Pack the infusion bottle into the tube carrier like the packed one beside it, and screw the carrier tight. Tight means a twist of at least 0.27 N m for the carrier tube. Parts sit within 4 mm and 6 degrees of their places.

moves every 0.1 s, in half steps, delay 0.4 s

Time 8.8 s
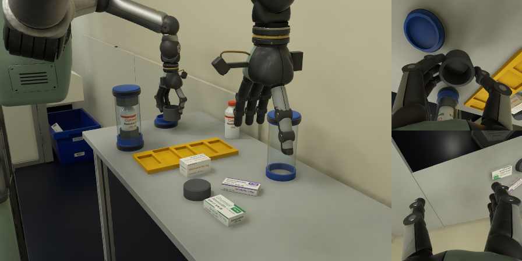C520 R531562425500600500471500596126t500425645i523574647m500574647r477574647e463478398 L474619648500600500580500440061t500541645i523470646m500462647r477467646e410516658

L489520526
L495514509
hold
L498498499
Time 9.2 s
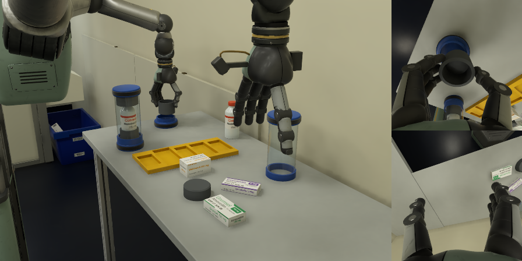C520 R531562425500600500471500596126t500425645i523574647m500574647r477574647e463478398 L468619668500600499588500453061t500541645i523470646m500462647r477467646e401517660

L498498499501498498500
hold
L498498499500500500500
hold
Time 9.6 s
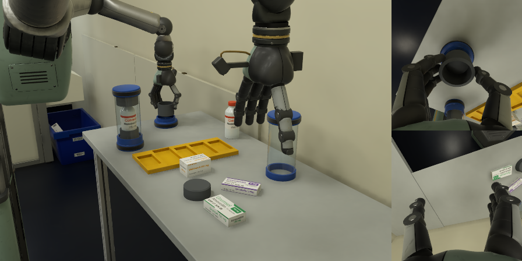C520 R531562425500600500471500596126t500425645i523574647m500574647r477574647e463478398 L467622670499600500589500454061t500541645i523470646m500462647r477467646e402518660

L497500496
L496502494
L496504496
L496506498
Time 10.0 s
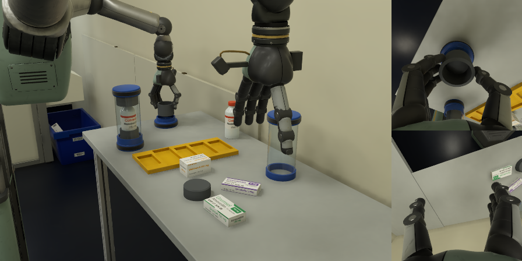C520 R531562425500600500471500596126t500425645i523574647m500574647r477574647e463478398 L467622670500600500589500455061t500541645i523470646m500462647r477467646e401518660

L496508498
L498510499
L498510499
L498508499
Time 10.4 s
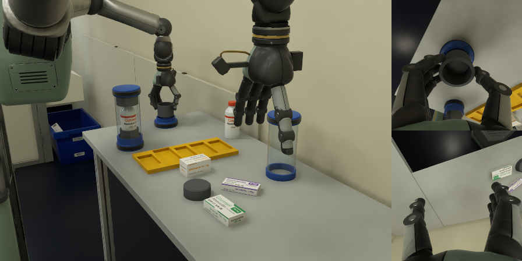C520 R531562425500600500471500596126t500425645i523574647m500574647r477574647e463478398 L467623669500600500589500455061t500541645i523470646m500462647r477467646e401518660

L498508499
L498508499
L498508499
L498508499
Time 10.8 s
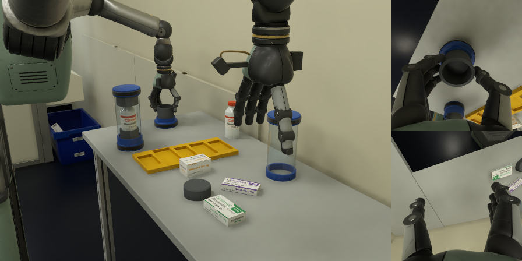C520 R531562425500600500471500596126t500425645i523574647m500574647r477574647e463478398 L467625669500600500589500455061t500541645i523470646m500462647r477467646e402519660

L498510499
L498510499
L498498499
hold
